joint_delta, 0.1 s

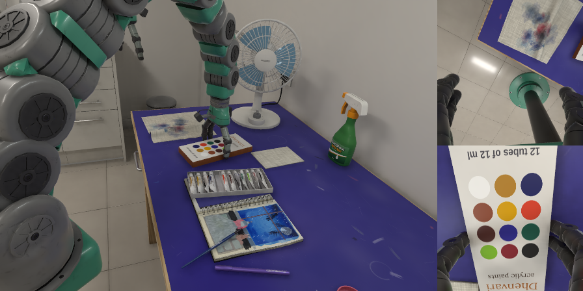R joints -10 16 3 21 -4 16 -60, 663 -136 22, 0 0 -100, 36 93 0, 99, tips 0 -60 146, 12 56 147, -12 56 147. L joints -1 8 0 20 0 26 83, 596 204 279, 0 0 -100, -14 -99 0, 126, tips 0 75 145, 12 -74 147, -12 -74 147. Camera -11 -615 498, 71 50 -50, 60 -80 7

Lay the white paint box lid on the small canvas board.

R500500500500500500500489t500508502i500493501m500493501
